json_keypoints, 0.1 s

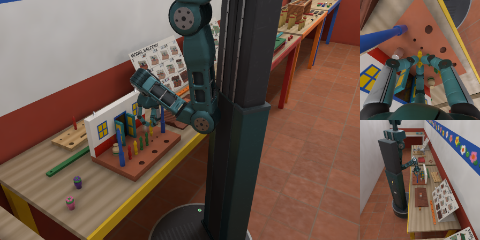R 168 -190 120, -2 -3 -100, 56 83 -4, 8, tips 0 -12 152, 9 5 152, -11 7 152. Base. Camera 424 821 774, -30 -79 -53, -94 35 0
{"arm": {"points": [170.2, -186.1, 239.8, 160.7, -201.6, 120.4, 176.0, -178.7, 119.4], "thumb": [0.0, -12.1, 151.9], "index": [9.5, 5.5, 152.1], "middle": [-11.4, 6.6, 151.6]}, "base": [0.0, 0.0, 0.000]}

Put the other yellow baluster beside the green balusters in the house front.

{"arm": {"points": [166.9, -186.4, 227.8, 161.6, -196.3, 107.9, 173.0, -179.8, 107.7], "thumb": [0.0, -2.8, 147.3], "index": [-3.4, -1.9, 144.5], "middle": [0.7, -0.9, 144.3]}}
